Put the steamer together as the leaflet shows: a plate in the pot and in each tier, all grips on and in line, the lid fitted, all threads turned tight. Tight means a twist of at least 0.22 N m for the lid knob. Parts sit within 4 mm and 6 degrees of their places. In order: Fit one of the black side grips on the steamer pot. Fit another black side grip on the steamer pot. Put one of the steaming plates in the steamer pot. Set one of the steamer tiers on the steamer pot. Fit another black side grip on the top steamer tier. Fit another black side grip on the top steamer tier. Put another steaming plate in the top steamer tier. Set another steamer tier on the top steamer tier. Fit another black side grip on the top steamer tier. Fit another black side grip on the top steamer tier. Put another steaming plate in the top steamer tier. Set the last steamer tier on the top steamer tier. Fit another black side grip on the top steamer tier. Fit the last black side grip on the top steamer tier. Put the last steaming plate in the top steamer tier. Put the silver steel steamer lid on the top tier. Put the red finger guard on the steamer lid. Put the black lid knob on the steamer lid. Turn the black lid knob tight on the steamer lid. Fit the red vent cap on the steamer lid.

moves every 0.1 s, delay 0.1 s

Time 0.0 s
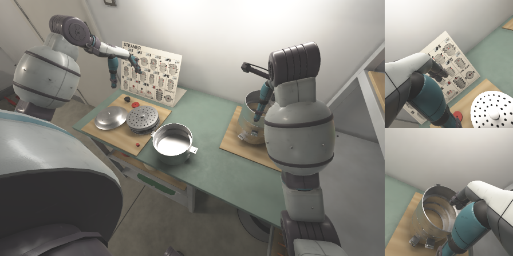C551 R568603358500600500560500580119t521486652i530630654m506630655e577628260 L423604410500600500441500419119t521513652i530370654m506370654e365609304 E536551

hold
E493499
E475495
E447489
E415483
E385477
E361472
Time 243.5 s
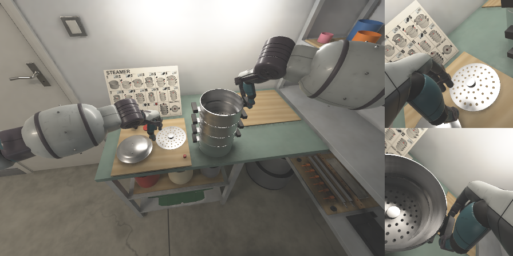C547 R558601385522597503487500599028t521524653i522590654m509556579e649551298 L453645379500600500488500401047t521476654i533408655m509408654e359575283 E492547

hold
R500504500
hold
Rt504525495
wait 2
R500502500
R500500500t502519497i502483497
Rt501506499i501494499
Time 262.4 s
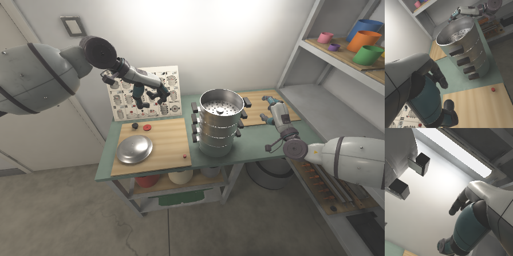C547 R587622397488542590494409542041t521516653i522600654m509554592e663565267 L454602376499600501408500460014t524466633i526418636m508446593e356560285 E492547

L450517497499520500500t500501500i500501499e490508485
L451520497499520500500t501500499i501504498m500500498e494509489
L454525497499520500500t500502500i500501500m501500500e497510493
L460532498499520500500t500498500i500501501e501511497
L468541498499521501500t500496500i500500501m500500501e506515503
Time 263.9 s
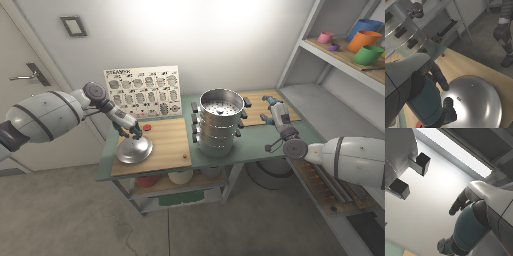C547 R587622397488542590494409542041t521516653i522600654m509554592e663565267 L424649373500600500402500521007t524461633i527422635m508446593e359579282 E492547

L500509496
L499518493
L499523492
L499522495
L500518498
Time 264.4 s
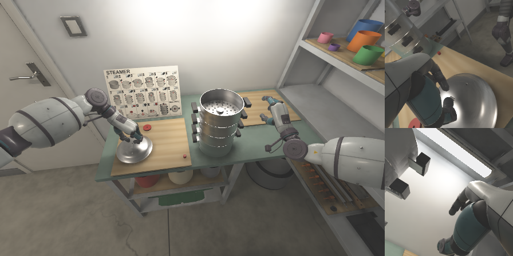C547 R587622397488542590494409542041t521516653i522600654m509554592e663565267 L424657371500600500402500521007t524461633i527422635m508446593e359583280 E492547

L501514500
hold
L500503500
hold
Lt500496500i500503500
Lt500495500i500505500
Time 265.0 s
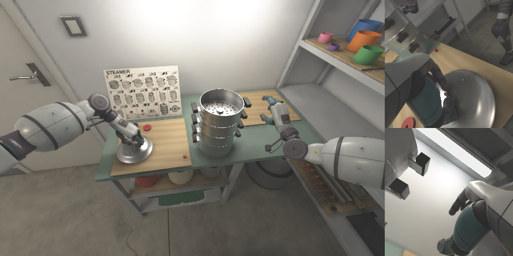C547 R587622397488542590494409542041t521516653i522600654m509554592e663565267 L424660371500600500402500521007t524461633i527423635m508446593e360584280 E492547

hold
Lt500497500i501505500
Lt500497500i501505500
Lt500497500i501505500
Lt500501500i500505500
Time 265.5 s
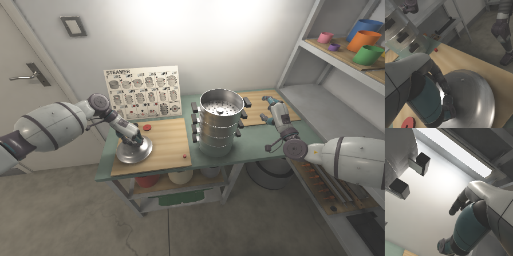C547 R587622397488542590494409542041t521516653i522600654m509554592e663565267 L424660371500600500402500521000t524455634i528430635m508446593e360584280 E492547

Lt500500499i500500499
Lt500497498i500502498m500500498
Lm500501496
hold
Lt501497499i501503499m500500496
Lm501500496
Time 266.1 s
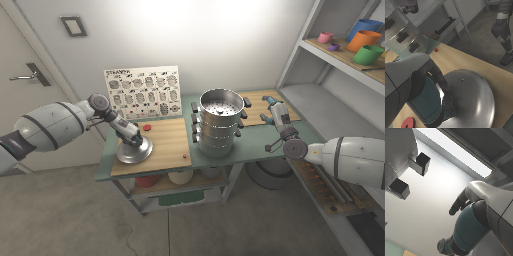C547 R587622397488542590494409542041t521516653i522600654m509554592e663565267 L424660371500600500402500521000t524455633i528432634m508446589e360584280 E492547

L500497500m501500496
L500493500t500496499i500503499m500500496
L500487500m500500496e497492500
L500483500m500500496e496490500
L500485500e497492500
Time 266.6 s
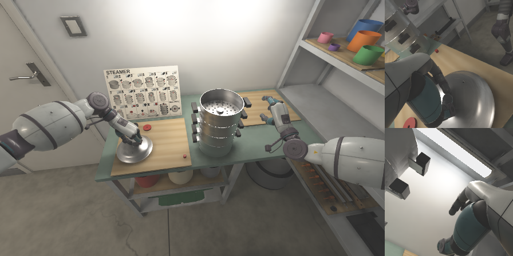C547 R587622397488542590494409542041t521516653i522600654m509554592e663565267 L424657371500600500402500521000t524453633i528433635m509446583e359582280 E492547

Lt500496499i500503499m500499498
Lt501496498i501504498m500499498
L499500500t501495498i501505498m500498498
Lt501494497i501505497m500499499
Li501506497
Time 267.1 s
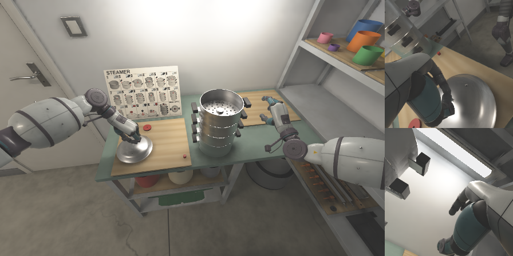C547 R587622397488542590494409542041t521516653i522600654m509554592e663566267 L424654371500600500402500521000t524451632i528435634m509444579e359581280 E492547

Lt501493497
Lt500497498i500502498m500501503
Lt500506500i499492501m500500507
Lt500511501i499486501m500503510
Lt500511502i499488502m500501510
